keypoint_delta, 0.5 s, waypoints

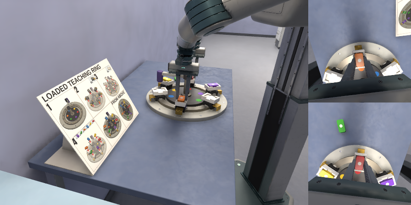R 224 454 1223, 0 100 0, 96 0 -29, 31. L 137 455 935, 0 100 -1, -96 0 28, 31. Base. Camera 546, 1 46 89, 100 -1 0

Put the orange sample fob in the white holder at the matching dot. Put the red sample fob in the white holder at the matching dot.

R500499500486500506514500495 L501499499485499505514499497 B500500500
